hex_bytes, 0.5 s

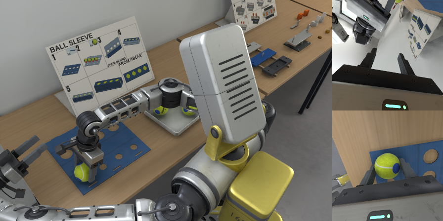R -222 859 562, -16 97 -15, -73 -2 69, 64. L -345 729 571, 66 -23 72, -64 34 69, 60. Base. Camera 899, 4 70 71, 100 -6 0

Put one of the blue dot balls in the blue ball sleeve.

7EA80C8458008008007ED800800800800800800745800800800
